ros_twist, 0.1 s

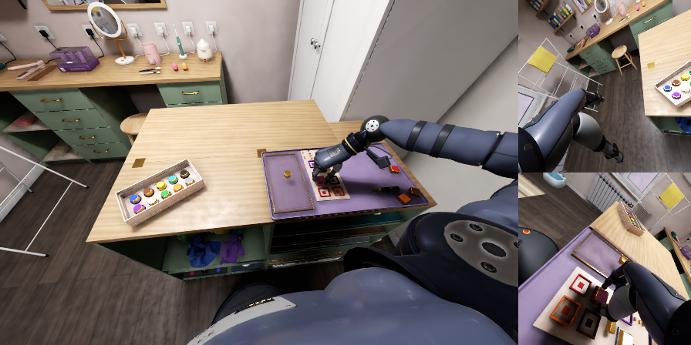R 384 -372 31, -1 1 -100, 27 96 1, 16, tips 15 25 124, 15 66 125, 7 45 63, -10 43 56, -22 42 51. L 381 421 309, 0 0 -100, -97 -26 0, 96, tips 15 12 123, 21 -106 124, 4 -106 125, -13 -107 122, -28 -104 102. Camera 121 -29 532, 58 -23 -78, -37 -93 0

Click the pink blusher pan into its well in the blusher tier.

right_twist: {linear: {x: 0.012, y: -0.021, z: 0.112}, angular: {x: -0.01, y: -0.03, z: -0.31}}
right_gripper: {position: 0.018}
right_thumb: {thumb_x: 0.000, thumb_y: 0.000, thumb_z: 0.000}
right_index: {index_x: 0.000, index_y: 0.000, index_z: 0.000}
right_middle: {middle_x: 0.000, middle_y: 0.000, middle_z: 0.000}
right_ring: {ring_x: 0.000, ring_y: 0.000, ring_z: 0.000}
right_little: {little_x: 0.000, little_y: 0.000, little_z: 0.000}
left_twist: {linear: {x: 0.000, y: 0.000, z: 0.000}, angular: {x: 0.00, y: 0.00, z: 0.00}}
left_gripper: {position: 0.096}
left_thumb: {thumb_x: 0.000, thumb_y: 0.000, thumb_z: 0.000}
left_index: {index_x: 0.000, index_y: 0.000, index_z: 0.000}
left_middle: {middle_x: 0.000, middle_y: 0.000, middle_z: 0.000}
left_ring: {ring_x: 0.000, ring_y: 0.000, ring_z: 0.000}
left_little: {little_x: 0.000, little_y: 0.000, little_z: 0.000}
